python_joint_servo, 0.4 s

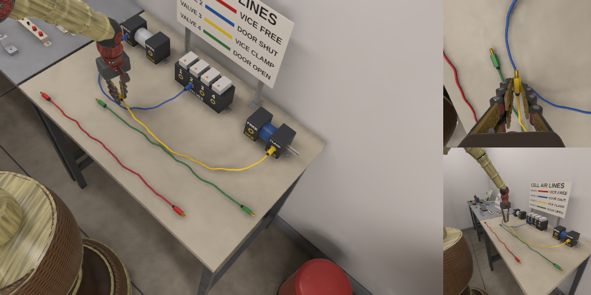R joints 11 18 29 96 1 38 -65, 570 -105 79, 0 1 -100, 80 -60 0, 16. Torso joints 248. Base. Camera -144 -573 1115, 52 6 -85, 28 -95 10
arm.servo_j([0.198, 0.307, 0.498, 1.670, 0.012, 0.662, -1.138])
arm.gripper.move(0.016)
torso.move(0.248)
base.move(0.000, 0.000, 0.000)

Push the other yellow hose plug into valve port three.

arm.servo_j([0.280, 0.357, 0.467, 1.596, 0.001, 0.722, -0.896])
arm.gripper.move(0.000)
